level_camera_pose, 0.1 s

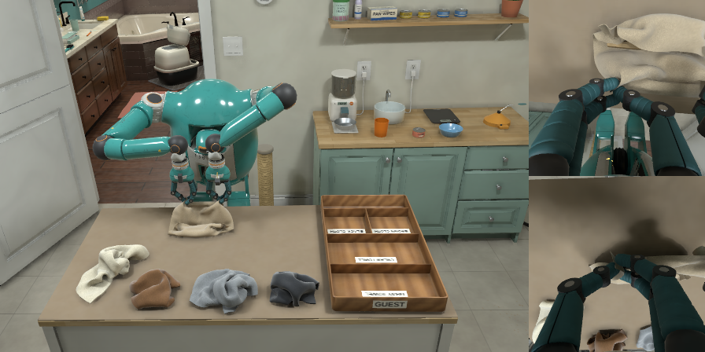R -334 969 1575, 0 100 1, 100 0 1, 0, tips 0 -4 142, 12 6 144, -12 7 145. L -201 970 1578, 0 100 0, -100 0 -3, 0, tips 0 4 142, 12 -6 145, -12 -2 143. Base. Camera 1878, -2 48 87, 100 3 0
R416742644500600501600500501000t500500500i500500500m500500500 L450743645500600500400500497000t500500500i500500500m500500500 B500500500

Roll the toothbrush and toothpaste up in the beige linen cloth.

R416741639500600504600500501000t500515492i500488494m500485493 L450742640500600504400500497000t500484491i500515493m500509495
